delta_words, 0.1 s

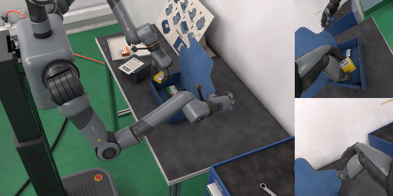R 277 1064 1084, 8 48 88, 99 2 -10, 46, tips 17 15 123, 26 78 125, 6 78 125, -15 79 121. L 44 1139 1294, 0 100 0, -75 0 66, 36, tips 16 -18 124, 26 -71 125, 6 -72 125, -14 -42 57. Base. Camera 1271, -1 70 71, 100 2 0

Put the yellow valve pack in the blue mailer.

R right 0 close 1t500500500i500500500m500500500r500500500 L right 12 down 1 near 23 cw 9 close 15t502481497i499510498m500509498r500501500 B500500500
